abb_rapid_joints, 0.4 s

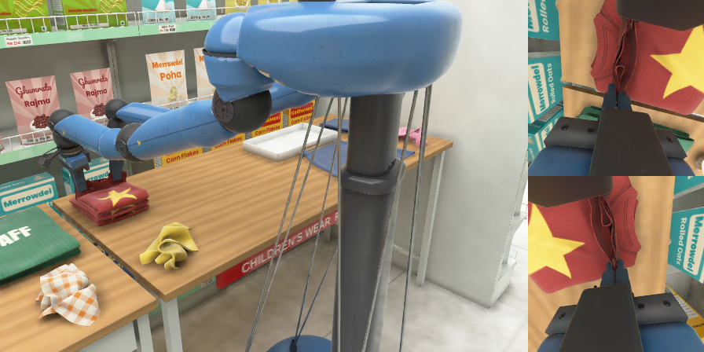R joints -19 59 40 1 -89 -58, 729 14 888, 16 7 -98, 96 -23 14, 6. L joints -5 61 36 7 -90 -99, 757 131 888, 11 -13 -98, -96 23 -14, 6. Torso joints 586. Base. Camera -380 899 1454, 48 -79 -40, -86 -51 -1
T_ROB_R: MoveAbsJ [-19.2,59.2,39.6,0.8,-88.8,-57.6], vmax, fine, tool0;
T_ROB_R: g_MoveTo 5.9;
T_ROB_L: MoveAbsJ [-4.8,61.0,35.8,7.2,-90.0,-98.7], vmax, fine, tool0;
T_ROB_L: g_MoveTo 6.3;
Set_torso [586.4];
Set_base [0.0,0.0,0.0];

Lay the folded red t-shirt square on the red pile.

T_ROB_R: MoveAbsJ [-19.1,59.2,39.8,0.6,-88.3,-57.7], vmax, fine, tool0;
T_ROB_R: g_MoveTo 20.9;
T_ROB_L: MoveAbsJ [-4.7,61.2,35.8,7.5,-89.7,-98.7], vmax, fine, tool0;
T_ROB_L: g_MoveTo 27.3;
Set_base [0.1,0.0,0.0];
